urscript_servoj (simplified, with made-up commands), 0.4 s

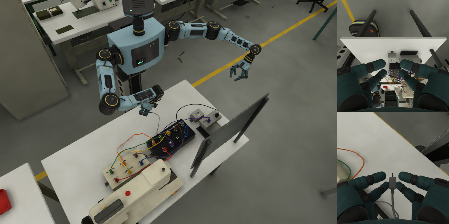R joints 82 32 -110 121 85 -95 -41, 278 -148 139, -23 -36 -90, -69 72 -12, 20, tips 19 -19 109, 19 18 108, -19 13 129, -19 -14 130. L joints 81 69 -82 52 -63 96 -17, 480 488 253, 0 -50 -87, 100 -1 1, 24, tips 19 20 109, 19 -20 109, -19 -21 131, -19 21 131. Torso joints 791. Base. Camera 954 -541 1306, -41 38 -83, 61 79 6
right: servoj([1.4273, 0.5604, -1.9147, 2.1092, 1.4847, -1.6502, -0.7173])
right: rq_move(209)
right: set_thumb([0.019, -0.019, 0.109])
right: set_index([0.019, 0.018, 0.108])
right: set_middle([-0.019, 0.013, 0.129])
right: set_ring([-0.019, -0.014, 0.130])
left: servoj([1.4080, 1.2001, -1.4366, 0.9080, -1.1044, 1.6692, -0.2952])
left: rq_move(201)
left: set_thumb([0.019, 0.020, 0.109])
left: set_index([0.019, -0.020, 0.109])
left: set_middle([-0.019, -0.021, 0.131])
left: set_ring([-0.019, 0.021, 0.131])
set_torso([0.791])
set_base([0.000, 0.000, 0.0000])

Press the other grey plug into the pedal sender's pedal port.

right: servoj([1.4156, 0.4291, -1.8350, 2.1157, 1.3533, -1.5414, -0.4984])
right: rq_move(208)
right: set_index([0.019, 0.018, 0.109])
right: set_middle([-0.019, -0.002, 0.122])
right: set_ring([-0.019, 0.002, 0.123])
left: rq_move(202)
left: set_middle([-0.019, -0.021, 0.130])
left: set_ring([-0.019, 0.022, 0.130])
set_base([0.000, 0.000, -0.0002])
